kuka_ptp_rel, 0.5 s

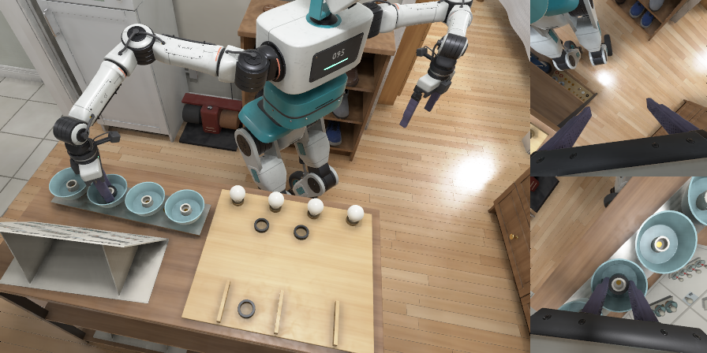R joints 79 141 -100 83 -79 74 -137, -47 -714 76, 0 0 -100, 97 -23 0, 44. L joints 99 65 -89 129 -81 94 -115, 344 250 162, 0 0 -100, 0 100 0, 128. Torso joints 305. Base. Camera 695 -714 935, -46 39 -79, 61 79 3

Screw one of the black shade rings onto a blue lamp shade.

R: PTP_REL {A1 -4.27, A2 -0.78, A3 -1.45, A4 -0.03, A5 4.05, A6 -3.60, A7 57.93}
R: GRIP(34.0)
L: PTP_REL {A1 -0.16, A2 -0.04, A3 -0.12, A4 -0.01, A5 -0.21, A6 -0.15, A7 0.00}
SET_torso({t1 1.3})
